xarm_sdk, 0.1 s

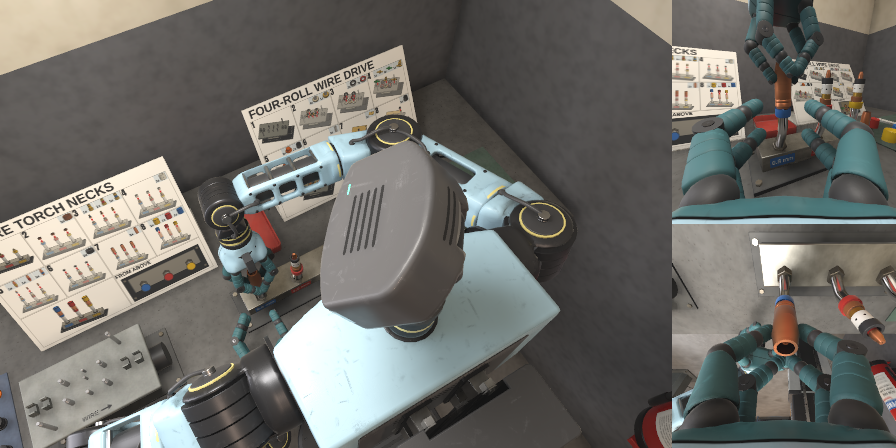R 339 127 178, -26 0 -97, 0 -100 0, 19, tips 18 -16 130, 19 19 130, -19 7 130, -19 -3 131. L 290 151 120, 90 -38 22, -39 -92 0, 42, tips 19 29 131, 19 -30 132, -19 -29 131, -19 29 131. Base. Camera -88 165 1079, 45 -23 -86, -49 -87 -2
right.set_servo_cartesian([339.3, 126.7, 178.0, 179.9, 15.0, 0.2])
right.set_gripper_position(145)
right.move_thumb(18.1, -15.9, 130.0)
right.move_index(18.6, 19.3, 130.2)
right.move_middle(-18.6, 6.6, 130.1)
right.move_ring(-18.6, -2.7, 130.5)
left.set_servo_cartesian([290.1, 151.3, 119.6, 0.2, -77.4, 156.9])
left.set_gripper_position(321)
left.move_thumb(18.6, 28.8, 131.1)
left.move_index(18.6, -29.6, 131.5)
left.move_middle(-18.6, -28.6, 131.4)
left.move_ring(-18.6, 28.9, 131.1)
base.move(0.0, 0.0, 0.0)

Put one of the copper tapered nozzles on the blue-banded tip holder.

right.set_servo_cartesian([338.6, 126.6, 174.2, 179.9, 15.1, 0.2])
right.set_gripper_position(31)
right.move_thumb(18.7, 8.8, 117.7)
right.move_index(18.6, -19.6, 106.8)
right.move_middle(-18.6, -28.6, 102.8)
right.move_ring(-18.6, 32.7, 101.1)
left.set_gripper_position(319)
left.move_index(18.6, -29.2, 131.5)
left.move_middle(-18.6, -28.4, 131.1)
left.move_ring(-18.6, 29.2, 131.1)
base.move(-0.1, 0.0, 0.0)
